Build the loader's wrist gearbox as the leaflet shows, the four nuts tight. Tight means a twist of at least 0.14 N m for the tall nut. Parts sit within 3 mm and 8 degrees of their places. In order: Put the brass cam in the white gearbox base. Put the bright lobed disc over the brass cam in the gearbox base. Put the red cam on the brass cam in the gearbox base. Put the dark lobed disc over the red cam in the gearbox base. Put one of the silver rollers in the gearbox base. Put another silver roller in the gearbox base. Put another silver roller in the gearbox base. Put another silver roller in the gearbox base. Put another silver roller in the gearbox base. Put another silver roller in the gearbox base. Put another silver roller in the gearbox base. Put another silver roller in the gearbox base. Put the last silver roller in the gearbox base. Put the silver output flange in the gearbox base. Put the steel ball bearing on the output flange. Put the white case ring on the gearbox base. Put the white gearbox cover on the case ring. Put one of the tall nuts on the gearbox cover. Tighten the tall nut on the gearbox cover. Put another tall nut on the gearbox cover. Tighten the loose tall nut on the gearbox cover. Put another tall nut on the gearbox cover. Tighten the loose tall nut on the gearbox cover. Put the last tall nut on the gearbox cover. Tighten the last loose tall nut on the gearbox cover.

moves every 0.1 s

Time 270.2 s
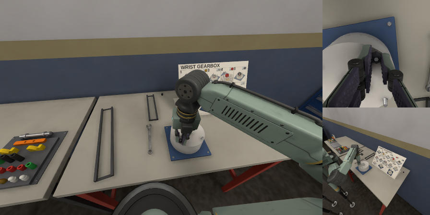C542 R523598312500600500401500514013e586548248 E492542

R504500499500561500500e495487489
R503499499500562500500e498495494
R503499498500563499500e499499497
R502499497500563499500e501503499
R502499497500563500500e500502498
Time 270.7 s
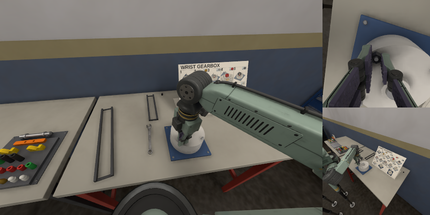C542 R524598311500600500458500591012e585545244 E492542

R501498497499562500500e498495495
R501498497499561500500e497494495
R500498497500562500500e499499498
R500498498500561500500e501502501
R499498498500562500500e499498500
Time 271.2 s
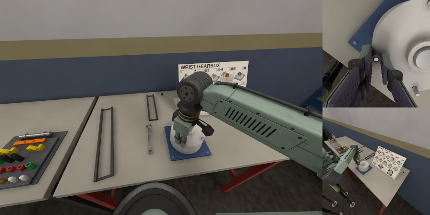C542 R524598310500600500570500571012e584544243 E492542

R499498498500562500500e498497499
R499498499500563500500e498497500
R498498500500561500500e499498503
R498498501500561500500e500499504
R498498501500562500500e501502505
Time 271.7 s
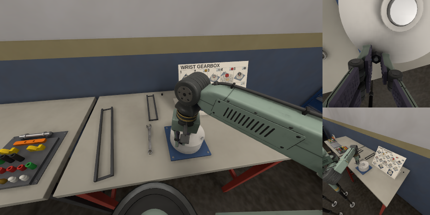C542 R523598310500600500595500470012e584543243 E492542

R498498502500563500500e501502505
R498498502500562500500e501502505
R499499503500563500500e502505507
R499499503500561500500e500500504
R500499503500563500500e498495500
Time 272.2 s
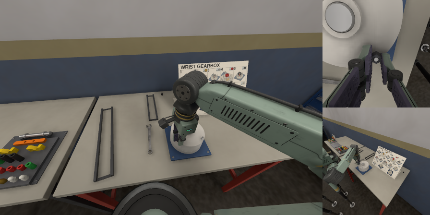C542 R522598311500600500516500401012e584544246 E492542

R500498503500558500500e499497501
R500498502500537500500e501502503
R500498501501514500500
hold
hold
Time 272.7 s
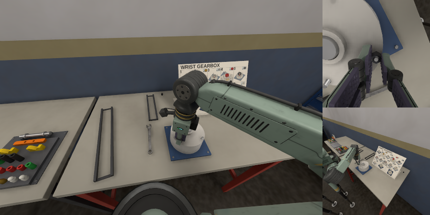C542 R522598311500600500461500408012e584544246 E492542

R499498499500482500514
R499498498500462500508
R500499497500448500500
R501501497500441500500e507523510
R500501497500439500500e502506500
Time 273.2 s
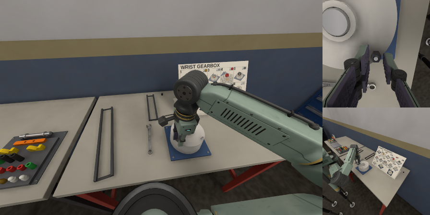C542 R522598310500600500526501403020e588555251 E492542

R501500497500438499500e502505500
R502500497500438499500e502508502
R503500499500438500500e500503499
R503499499500438500500e500501497
R503499499500437500500e500502498
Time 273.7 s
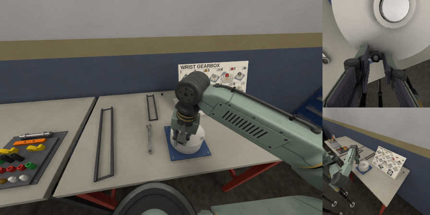C542 R523598310500600500595500468020e588557250 E492542

R503500500500437500500e499496495
R503500501500437500500e499497497
R503500501500438499500e500499499
R503500502500438500500e499498499
R502500503500439500500e498492497
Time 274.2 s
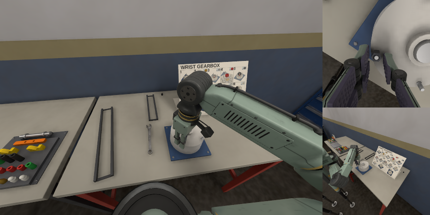C542 R524597310500600500562500579020e588556249 E492542

R501500503500439500500e498494499
R500500504501437500500e499497501
R500500504500438500500e500502506
R499500503500438500500e500501505
R498501502500439500500e500500504
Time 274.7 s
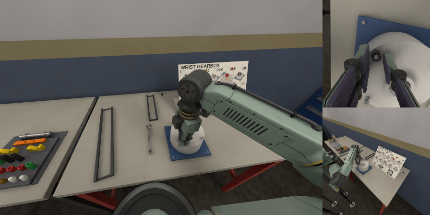C542 R524597312500600499458500591020e588555250 E492542

R497501502501437500500e499498502
R497500501501438500500e500501503
R498500500500439500500e500501503
R497499500500438500500e500500503
R497500500500438500500e501506507
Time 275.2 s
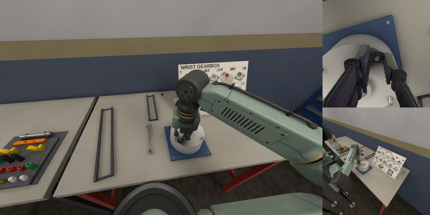C542 R523598312500600500400500502020e588555252 E492542

R497500500500442500500e503518514
R499500500500463500500
R500500500500485500500
R500500500
hold
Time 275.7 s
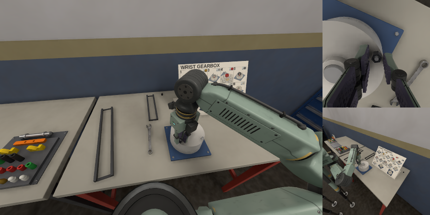C542 R522598312500600500414500449020e589561256 E492542

hold
hold
R501500500500519500479e498487491
R503500501500538500500
R504499500500552500500e492469480
R503500500500558500500e490465477
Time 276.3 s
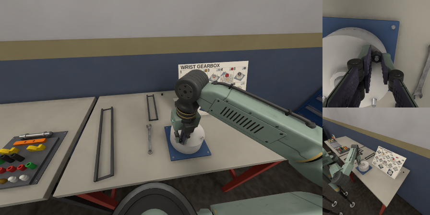C542 R523598312500600500400500491013e587553251 E492542

R504500500500562500500e490470480
R504500499500562500500e493482486
R504499499500562500500e497493492
R503499498500562499500e500500497
R502499498500562499500e500500498
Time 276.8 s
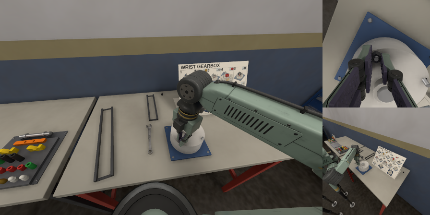C542 R524598312499600500438500579012e585545244 E492542

R502499497500561500500e499499497
R501498497500562500500e498496496
R500498498499562500500e499497498
R500498498499562500500e500500500
R499498498500562500500e501502501
